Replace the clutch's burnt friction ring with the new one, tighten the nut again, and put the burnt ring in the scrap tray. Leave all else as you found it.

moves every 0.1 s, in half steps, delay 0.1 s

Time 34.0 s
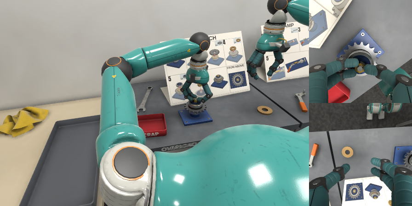C533 R598582415500600500401500483043t500469645i512530646m488530646e657549377 L538609417500600501589500455011t500515628i512489629m488485630e471559386

L499504498498396501500e499488496
L499504498498396501500e499488496
L499506498500396500500e499486496
L499506498500394500500
L499506498500396500500
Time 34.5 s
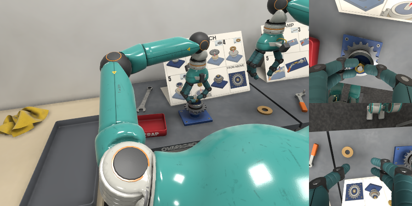C533 R598582415500600500401500483043t500469645i512530646m488530646e657549377 L538609417500600500587500550010t500515628i512489629m488485631e471555384

L499506498500396500500
L499506498500396500500
L499506498497396500500
L500506500499396498500e505480493
L502506499500396500500
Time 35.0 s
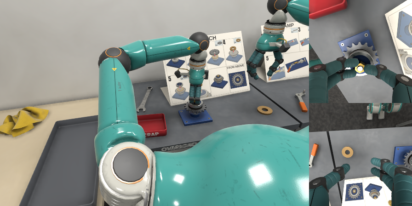C533 R598582415500600500401500483043t500469645i512530646m488530646e657550377 L538609417500600500506500600011t500515628i512489629m488485631e471550383

L502506499500396500500
L502506499498396501500
L500504500498396501500
L503506500500396500500
L503506500500396500500
